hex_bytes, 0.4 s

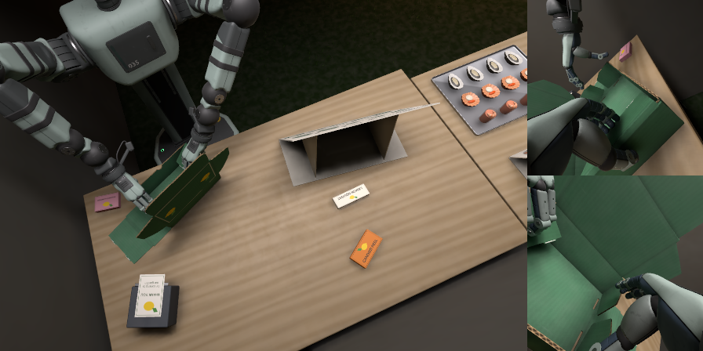R -430 855 266, 6 100 -7, 68 -9 -73, 81, tips 14 -31 89, 18 91 104, 4 93 105, -10 91 101. L -289 885 402, -3 100 -4, 65 5 76, 48, tips 12 -9 104, 17 -70 106, 3 -69 105, -10 -68 102. Base. Camera 1732, -6 93 36, 100 6 0

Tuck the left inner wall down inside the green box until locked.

80C7E089C8177FD8710008008008008008008008008008008008008007FF8018008008008006638008008008008008008007FB7EF800800800800800800
